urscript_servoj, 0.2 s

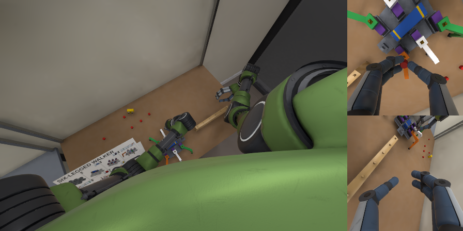R joints 45 25 59 0 -107 -117, 426 -458 184, 1 81 -59, 44 53 73, 27, tips 0 -22 146, 12 21 147, -12 22 147. L joints -61 8 79 -36 -106 -64, 328 -95 122, 0 1 -100, 51 86 1, 8, tips 0 13 145, 12 -11 146, -12 -13 146. Torso joints 845. Base. Camera 87 -22 1006, 36 -12 -93, -32 -95 0
servoj([0.7925, 0.4394, 1.0229, 0.0008, -1.8595, -2.0360]) # right
rq_move(201) # right
set_thumb([0.000, -0.022, 0.146]) # right
set_index([0.012, 0.021, 0.147]) # right
set_middle([-0.012, 0.022, 0.147]) # right
servoj([-1.0616, 0.1424, 1.3756, -0.6248, -1.8563, -1.1245]) # left
rq_move(239) # left
set_thumb([0.000, 0.013, 0.145]) # left
set_index([0.012, -0.011, 0.146]) # left
set_middle([-0.012, -0.013, 0.146]) # left
set_torso([0.845])
set_base([0.000, 0.000, 0.0000])

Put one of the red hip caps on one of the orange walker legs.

servoj([0.7926, 0.4400, 1.0213, 0.0010, -1.8589, -2.0366]) # right
rq_move(200) # right
set_thumb([0.000, -0.022, 0.145]) # right
set_index([0.012, 0.022, 0.147]) # right
servoj([-1.0663, 0.1504, 1.3226, -0.6169, -1.8164, -1.0987]) # left
rq_move(255) # left
set_thumb([0.000, 0.007, 0.142]) # left
set_index([0.012, -0.005, 0.144]) # left
set_middle([-0.012, -0.007, 0.144]) # left
